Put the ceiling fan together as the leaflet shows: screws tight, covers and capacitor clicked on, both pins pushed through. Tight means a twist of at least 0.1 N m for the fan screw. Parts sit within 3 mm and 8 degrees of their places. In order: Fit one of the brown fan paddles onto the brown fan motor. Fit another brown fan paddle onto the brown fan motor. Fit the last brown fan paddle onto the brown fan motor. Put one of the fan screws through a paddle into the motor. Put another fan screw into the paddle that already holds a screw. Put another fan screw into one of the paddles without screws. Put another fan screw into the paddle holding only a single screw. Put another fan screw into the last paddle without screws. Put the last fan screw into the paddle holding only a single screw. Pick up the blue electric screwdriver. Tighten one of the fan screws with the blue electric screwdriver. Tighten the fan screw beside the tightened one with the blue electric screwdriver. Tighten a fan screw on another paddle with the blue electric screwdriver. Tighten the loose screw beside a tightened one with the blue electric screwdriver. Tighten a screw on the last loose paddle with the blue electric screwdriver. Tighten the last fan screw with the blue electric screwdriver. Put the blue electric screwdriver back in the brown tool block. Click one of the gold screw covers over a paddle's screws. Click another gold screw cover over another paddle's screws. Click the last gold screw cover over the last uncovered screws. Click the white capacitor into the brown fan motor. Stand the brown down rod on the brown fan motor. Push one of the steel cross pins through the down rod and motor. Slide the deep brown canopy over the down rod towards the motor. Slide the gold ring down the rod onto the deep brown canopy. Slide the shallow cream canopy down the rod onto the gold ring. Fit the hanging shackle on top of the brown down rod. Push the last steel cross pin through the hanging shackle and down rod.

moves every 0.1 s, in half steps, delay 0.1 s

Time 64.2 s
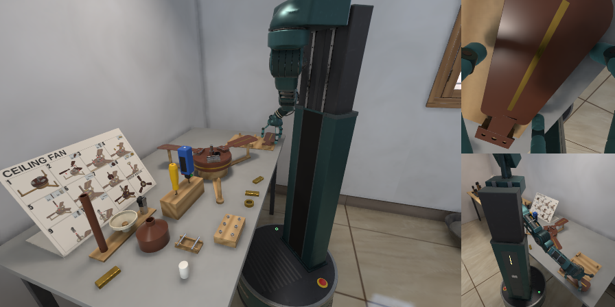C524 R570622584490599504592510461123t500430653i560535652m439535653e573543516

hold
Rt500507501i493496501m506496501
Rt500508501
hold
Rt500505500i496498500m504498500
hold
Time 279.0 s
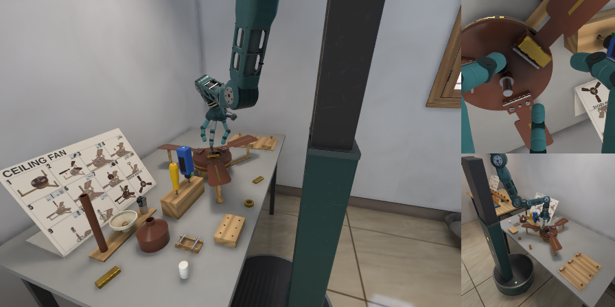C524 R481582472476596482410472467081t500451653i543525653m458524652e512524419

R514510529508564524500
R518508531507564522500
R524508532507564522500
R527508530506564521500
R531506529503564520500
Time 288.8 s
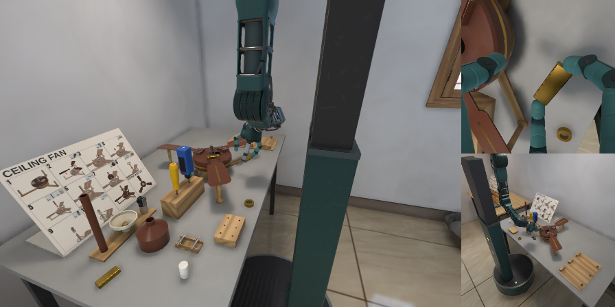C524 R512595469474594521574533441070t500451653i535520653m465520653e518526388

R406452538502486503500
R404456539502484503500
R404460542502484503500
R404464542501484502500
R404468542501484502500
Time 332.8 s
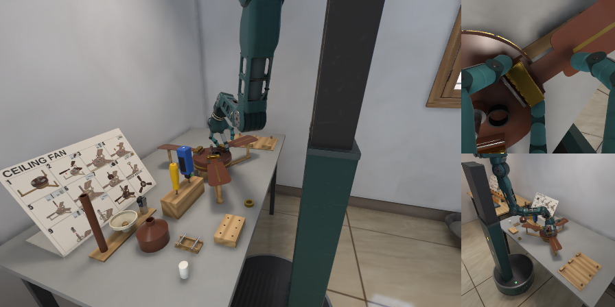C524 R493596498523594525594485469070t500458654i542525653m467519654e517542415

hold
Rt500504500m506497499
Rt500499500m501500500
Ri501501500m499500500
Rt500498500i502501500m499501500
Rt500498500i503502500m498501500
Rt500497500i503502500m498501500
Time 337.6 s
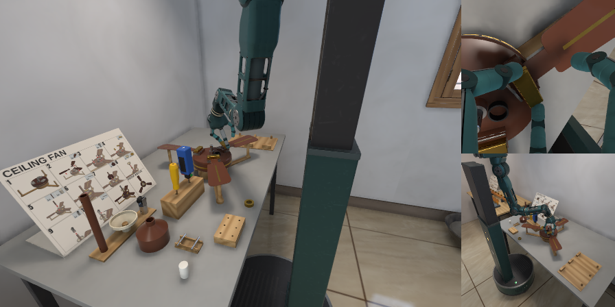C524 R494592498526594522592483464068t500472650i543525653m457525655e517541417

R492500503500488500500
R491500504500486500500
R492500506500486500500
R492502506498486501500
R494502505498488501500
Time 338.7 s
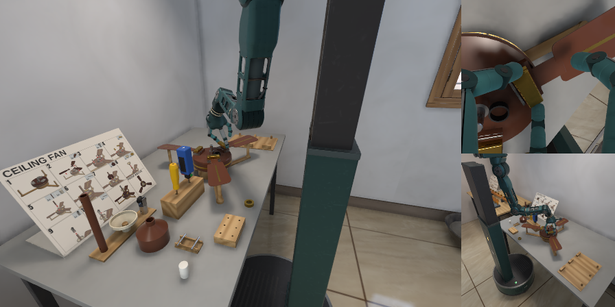C524 R491592500523594525596483478068t500472650i543525653m457525655e516541419

R500506500
R498512501
R498514501
R500512500
R500514500
R500512500
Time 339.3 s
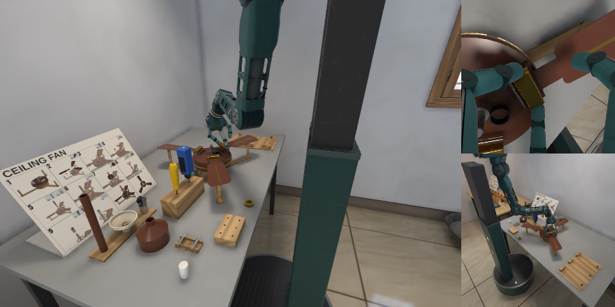C524 R491594500523594525596483478066t500473650i543525653m458524655e516541419

R502512499
R500510497
hold
hold
hold
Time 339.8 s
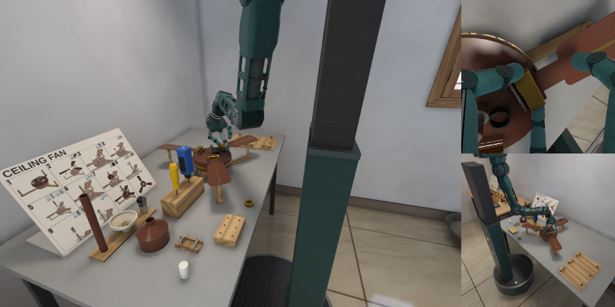C524 R491596500523594525596483478067t500473650i543525653m457525655e516541420

R499504498
R500498500
R500494500
R500492500
hold
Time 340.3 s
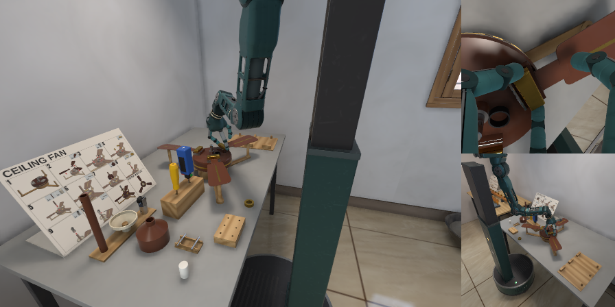C524 R491595500523594525596483478068t500473650i543525653m456525655e516541419

hold
hold
hold
R500486500
R500474500
R498468501
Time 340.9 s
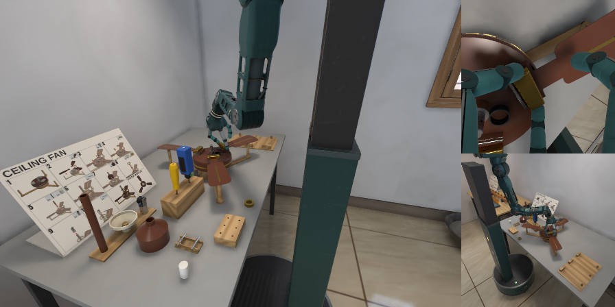C524 R491593500523594525596483478068t500473650i543525653m456525655e516541419

R500472500
R500482500
hold
hold
hold
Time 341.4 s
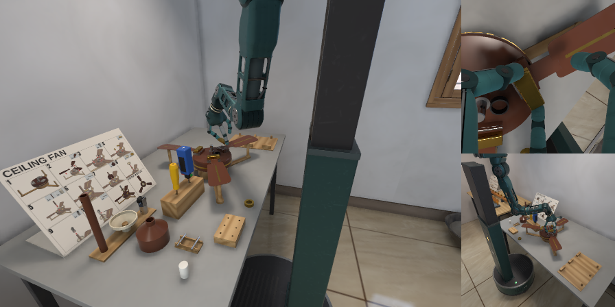C524 R491588500523594525596483478068t500473650i543525653m456525655e516541420

R498508501495500494500
R497514502490498490500
R497518502488498491500
R498520501490498493500
R498520501
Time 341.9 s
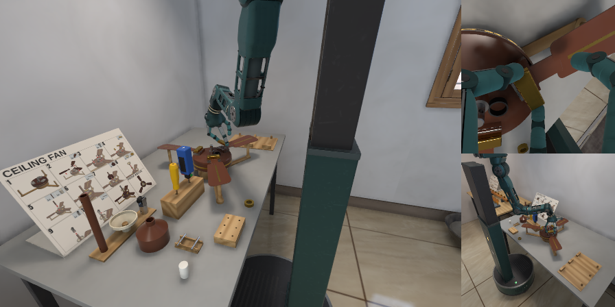C524 R491592500528594519595475480068t500473650i543525653m456525655e514539424

R500516500
R500508500
hold
hold
R502508499498500501500
R502514499
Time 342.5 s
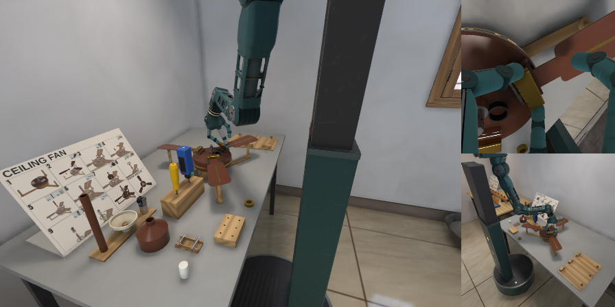C524 R490594500529594518595475481068t500473650i543525653m456525655e514539425

R503514500
R503510500500502500500
R502508499
R502510499
R502514499
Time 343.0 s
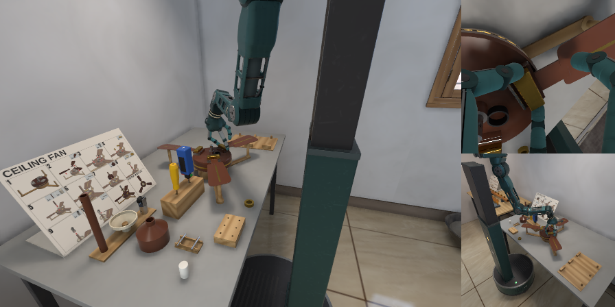C524 R491596500528594517595475480068t500473650i543525653m456525655e514539425

R502514499
R503514498
hold
R503512498
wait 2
R503506498
R503502498
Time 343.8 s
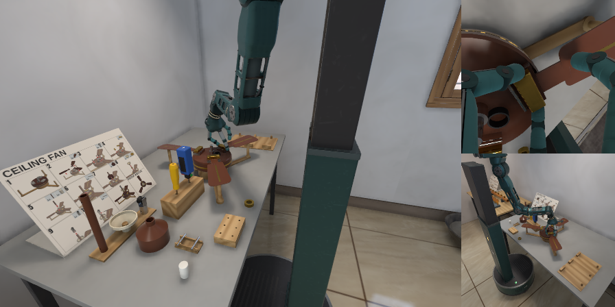C524 R491597501528594517595475480068t500474649i543525653m455526655e514539425

R503498498
R502496499
R502496499
hold
hold
Rt500494502m515491498
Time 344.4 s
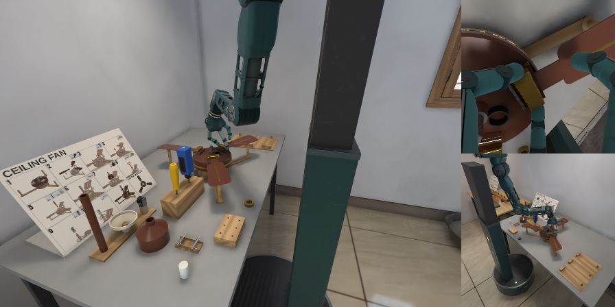C524 R491596500528594517595475480068t500473650i543525653m456525655e514539425

Rt500498501m505497500
Rt500501500i501500500m499500500
Rt500503499i501501500m497502500
Rt500501499i502501500m497502500
Rt500499499i503502500m498501500
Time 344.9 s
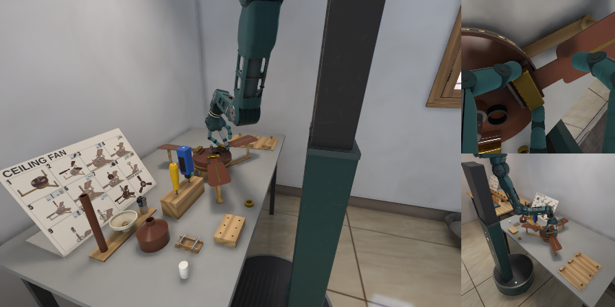C524 R491596500528594517595475480072t500470650i544525653m454527655e514539425

Rt500492500i506503500m495503500
Rt500480502i508505500m490506499
Rt500479502i505503500m491505498
Ri501501500m495503498
Ri498499500m500500498
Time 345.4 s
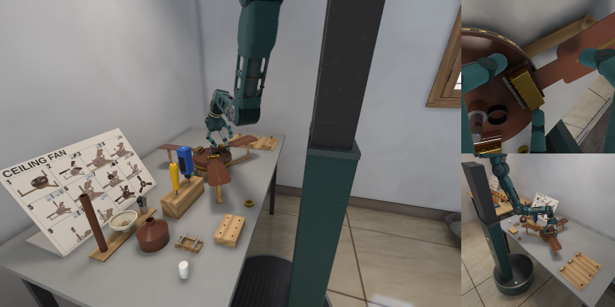C524 R491596500529594517595475480099t500449652i551529653m445532654e514539425

Rt500497501i497498500m502499499
Rt500498500m503498499
Rt500499500m503498499
Ri499499500m504498500
Rt500502500i498499500m501499500
R505498496504504502500t500504500i496498500m504497500
R508496494508510504500t500504500
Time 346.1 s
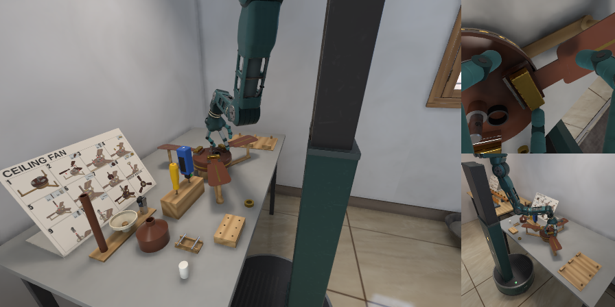C524 R491596500528594518595476479093t500447652i546527653m450529653e514539424

R511496494509512506500t500503500i496498500m504498500
R511496494509512506500m504497500
R508498494509512506500m504497500
R506498495506510505500t500503500i497498499
R505498496t500507500i492495499m507496500
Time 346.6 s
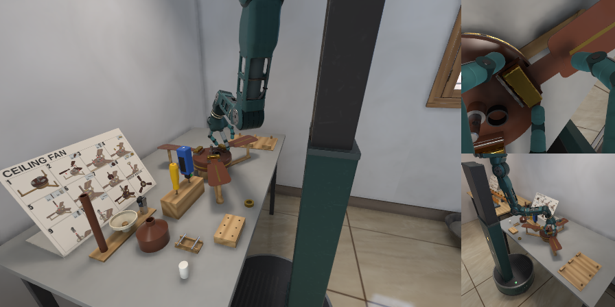C524 R493595499526594522593482468083t500451652i542524653m456525652e517541418

R502500499501502502500t500499500i501500500m501499500
R500500500t500497500
Rt500496500
Rt500506500i502501500m503498500
hold
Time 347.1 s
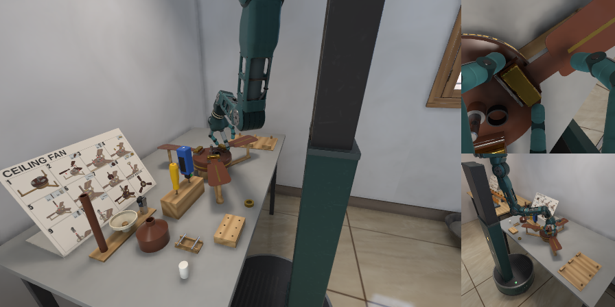C524 R494595499525594522593483467080t500452652i543525653m458524652e517541418

hold
hold
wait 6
Rm511494500
hold
Rm510494500
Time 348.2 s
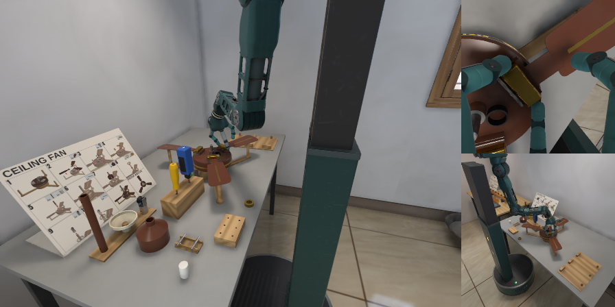C524 R494595499525594522593483467072t500457652i543525653m465520653e517541418

Rm512493499
Rt500502500m512493498
Rt500503500
Rt500505499
Rt500507499
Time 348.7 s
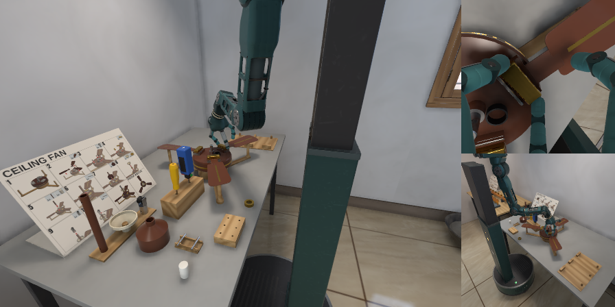C524 R494595498525594522593483467070t500456653i543525653m468519654e517541417

Rt500508499
hold
hold
R500492503
R501482502t500501499
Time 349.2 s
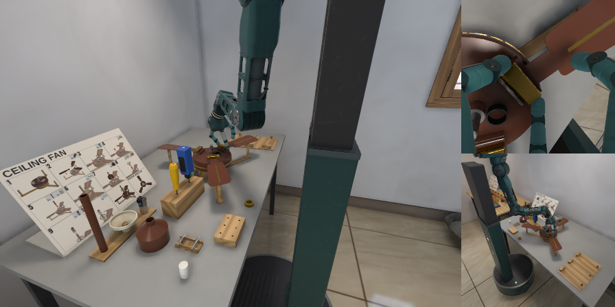C524 R494595498525594522593483467070t500457653i543525653m467519654e517541417

R500476503
R500474500t500503499
R500474500t500508499
R501476502t500512498
R501486502t500516498
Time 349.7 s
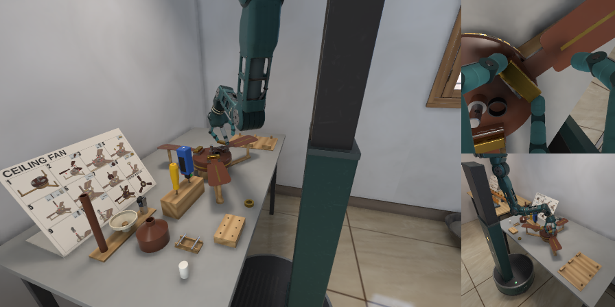C524 R494589499525594522593483467070t500454653i543525653m471517654e517541418

hold
R500500500
hold
hold
R500506497499506498500
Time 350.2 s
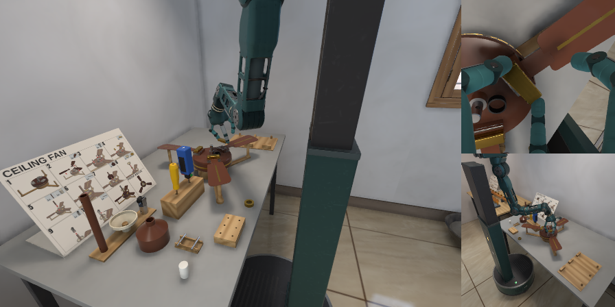C524 R494587499525594522593483467070t500458653i543525653m467519654e517541419

R501514494499512498500
R500518493499512498500
R498520494499508498500
R499518496
R500516500500502500500
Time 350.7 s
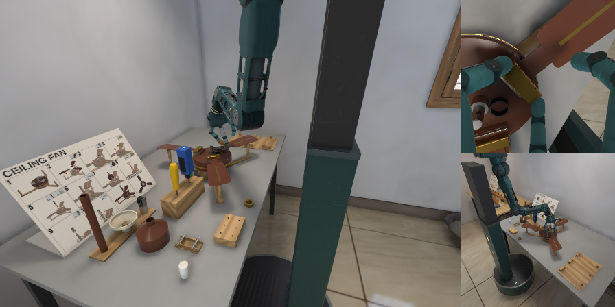C524 R494591498528594519590481460070t500459653i543525653m467519654e516541418

R500510500
hold
hold
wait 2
R500502500503496500500
R498506501504494499500
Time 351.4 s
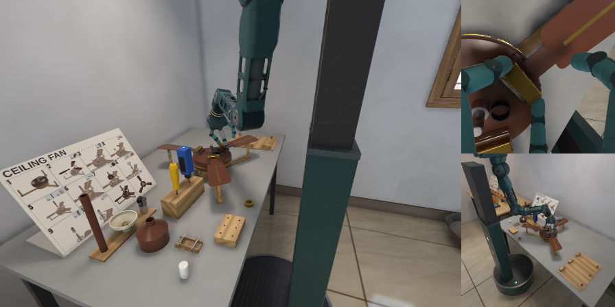C524 R494593498528594519590482459070t500459653i543525653m467519654e516541417

R498510501
R500512500
R501510502
R502508499
R502508499
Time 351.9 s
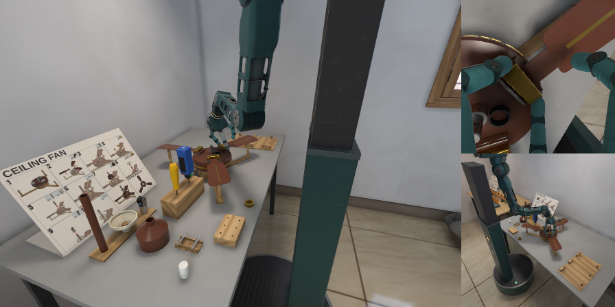C524 R494595498528594522590482461069t500459653i543525653m466519654e517541417

R502508499
R502508499t500498500
Rt500497499
Rt500496499
Rt500500499
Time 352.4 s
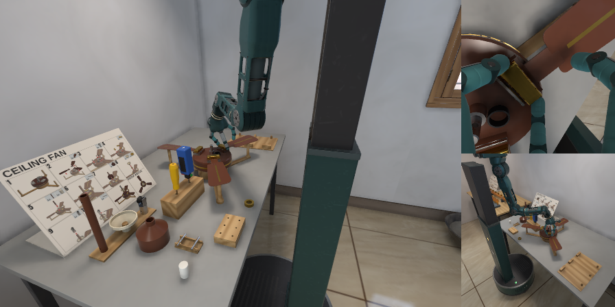C524 R494596497528594521590482461070t500454652i543525653m469518653e517541417

Rt500503500
R496500505t500507500
R496496505
R496492505
R498492504t500505500
R498492504t500507500
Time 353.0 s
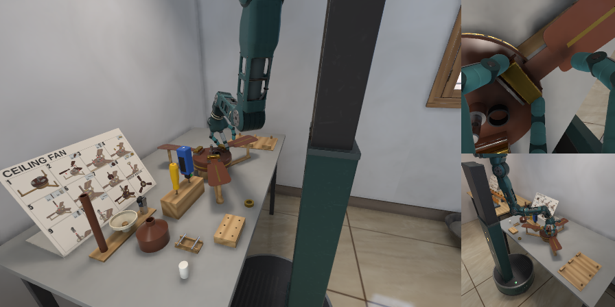C524 R494595497528594521590481461070t500455653i543525653m469518654e517541417

Rt500509499
Rt500510498
Rt500512497
Rt500513497
R500502500
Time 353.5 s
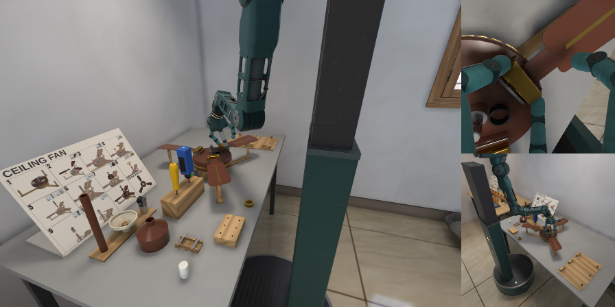C524 R494594498528594522590482461070t500458653i543525653m467519654e517541417

R500504500
R500504500
hold
hold
hold
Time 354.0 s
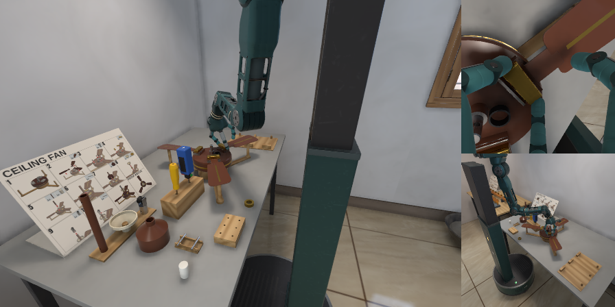C524 R494595498528594521590482461070t500458652i543525653m467519654e517541417

Rt500499500m506497499
Rt500501500m501500500
Rt500499500i501501500m499500500
Ri502501500m498501500
Rt500498500i503502500m498501500
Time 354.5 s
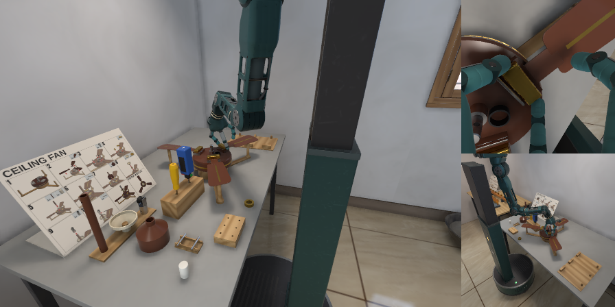C524 R494595498528594521590482461073t500456653i543525653m465520655e517541417

Rt500497500i503502500m498501500
Rt500492500i507504500m490506498
Rt500491500i508505500m487507498
Ri505503500m490506498
Ri501500500m496503499
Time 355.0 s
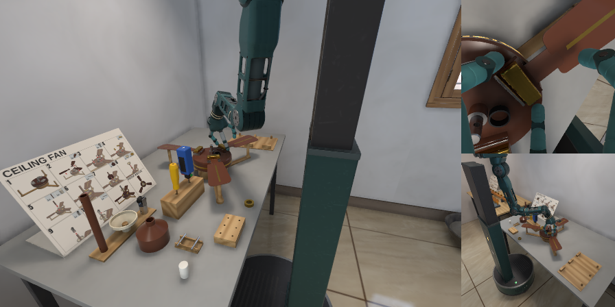C524 R494595498528594521590482461094t500447653i552530653m453527653e517541417

Ri498499500
Ri497498500
Ri496498500
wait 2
Rt500511500m510494500
hold
Rm509495500
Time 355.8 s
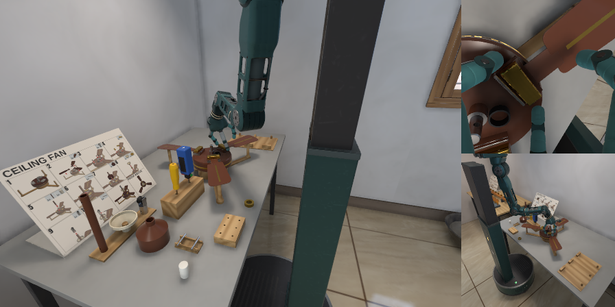C524 R494595498528594521590482461082t500454653i548527653m459524653e517541417

hold
hold
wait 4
Rm508495500
hold
Rm509495500
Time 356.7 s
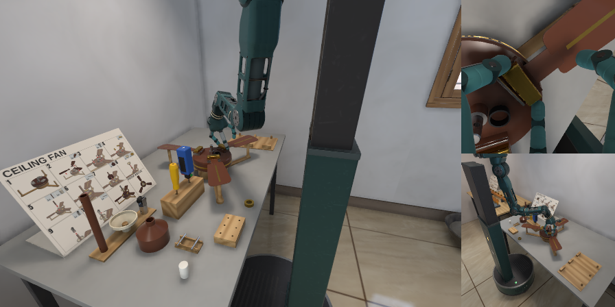C524 R494595498528594521590482461075t500457653i548527653m465520653e517541417

Rt500502500m512493499
Rt500504499m513492497
Rt500506499m515491496
Rt500508498m515491495
Rt500511498
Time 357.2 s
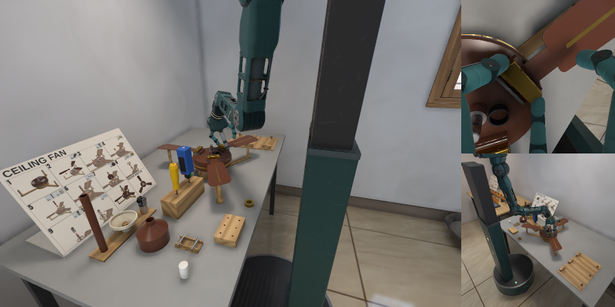C524 R494595498528594521590482461073t500455653i548527653m469518654e517541417

Rt500513497
hold
hold
R500486503t500502500m503498498
R500474503t500503500m505497497
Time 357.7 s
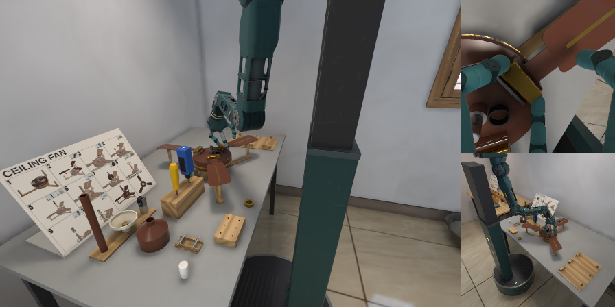C524 R494595498528594521590482462073t500456652i548527653m469518654e517541417

R505468506t500505501m507496497
R512472509t500508500m509495496
R518478514t500510499m511494496
R523486520t500512497m513492496
R524492522
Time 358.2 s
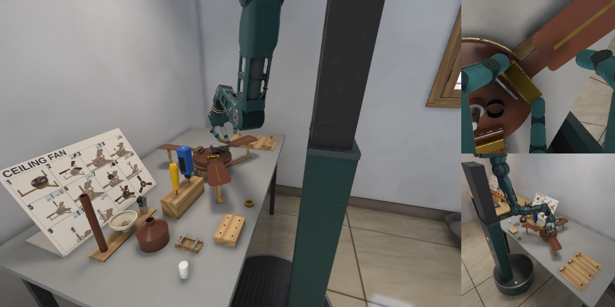C524 R496588500528594522591482461073t500455654i548527653m469518652e517541419

R522498519
R513500510
hold
hold
hold
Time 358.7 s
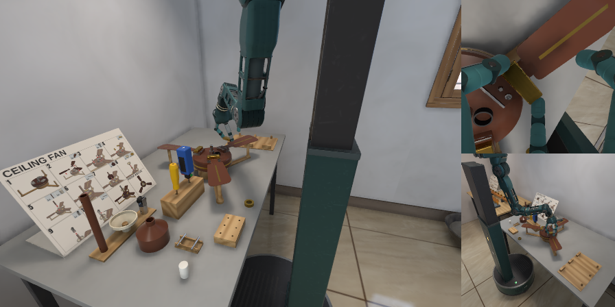C524 R500587504528594521590482461073t500456653i548527653m469518652e517540421

hold
R490502493
R482504486499500498500
R478506481
R477508480498498497500
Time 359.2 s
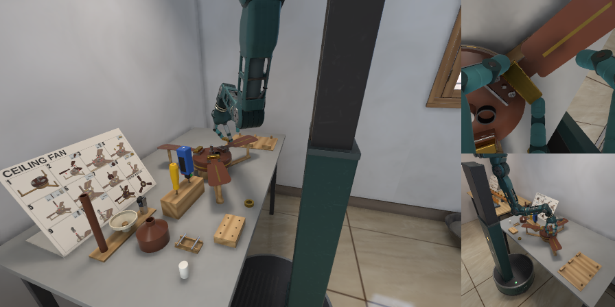C524 R498588502528594521590481461073t500456653i548527653m469518652e516541420

R478512481496498495500
R482518483495500496500
R490522490495500496500
R495522494495498496500
R498514497
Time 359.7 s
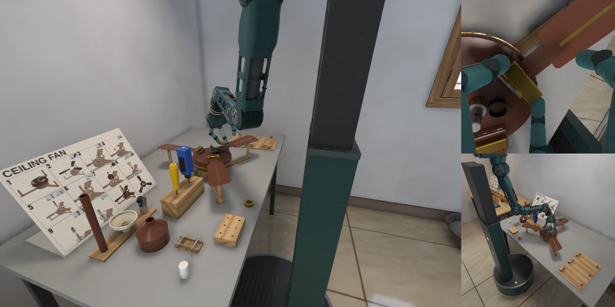C524 R494592498532593518590477463073t500456653i548527653m469518652e515541420

hold
R500500500
hold
hold
R502504499507502502500
R503506498511504504500
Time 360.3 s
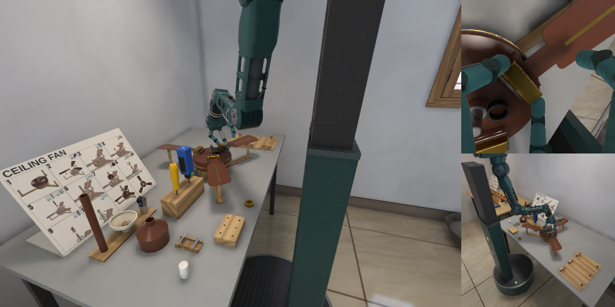C524 R494593497532593518590476464073t500456653i548527653m469518652e515541419

R503508498
R502506499
hold
R500502500t500503499m504498500
Rt500504499m506497501
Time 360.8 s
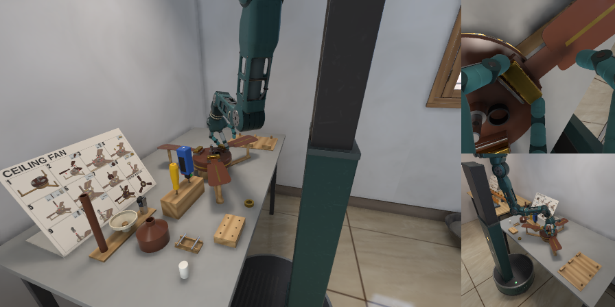C524 R494595497530593521590479461073t500456653i548527653m469518652e516541417

Rt500506499m508495501
Rt500508498m511494499
Rt500510498m514492496
Rt500505499m507496498
Rt500500501m499500500
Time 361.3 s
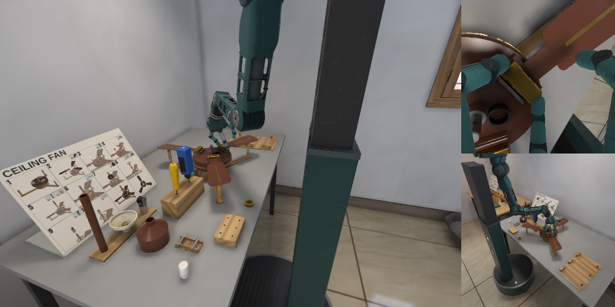C524 R494595497530593521590479461073t500456652i548527653m469518655e516541417

Rt500499500i501501500m498501500
Rt500498500i502501500m498501500
R500502500t500498500i503502500m498501500
Rt500497500i503502500m497501499
Rt500493500i507504500m491505499
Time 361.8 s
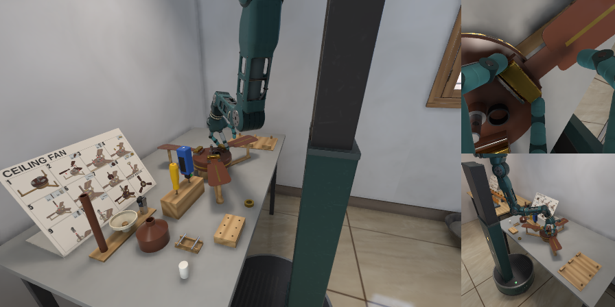C524 R494595497530593521590479461079t500453653i550529653m466519655e516541417

Rt500494500i504503500m488507498
Ri502501500m489506499
Rt500499500i498499500
Ri497498500
Ri496498500
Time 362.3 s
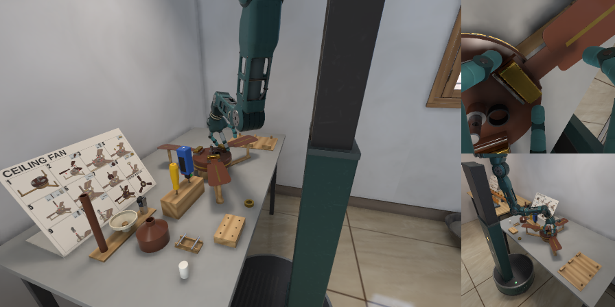C524 R494595497530593521590479461095t500447653i553530653m454527653e516541417

Ri496498500
Ri496498500
Ri496498500
R500494500
R498482501
R497480502
hold
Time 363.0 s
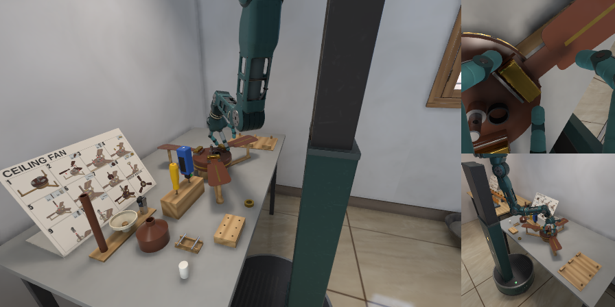C524 R494593497530593521590479461091t500447653i547527653m454527653e516541417

hold
R500498500
hold
hold
hold
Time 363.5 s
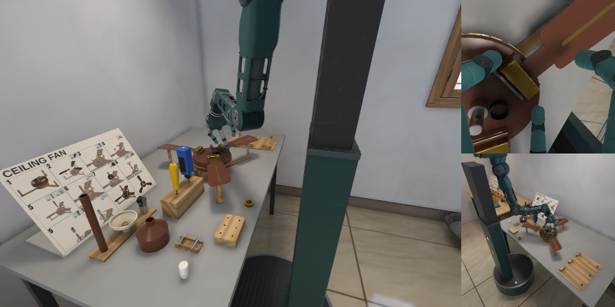C524 R494592497530593521590479461091t500447653i547527653m454527653e516541417

R500498500496500505500t500502500i498499500m502499500
R500496500494500512500t500508500i493496500m507496500
R499494498491502514500t500512500i490494500m510494500
R496496498489500516500t500512500i490494500m510494500
R496498498489500516500t500512500i489494500m511494500
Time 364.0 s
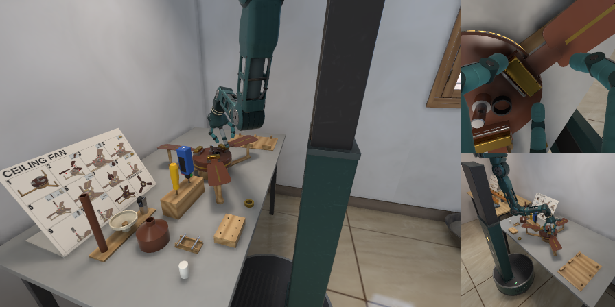C524 R493591497522596516591486462070t500458653i538522653m462522653e517541419

R495500496491500514500t500513500i489494500m511494500
R494502495490500513500t500513500i489494500m512493500
R495502496490500513500t500513500i489494500m512493500
R496504498489500516500t500513499i489493499m512493499
R496504498489500516500t500513499i489493499m512493499
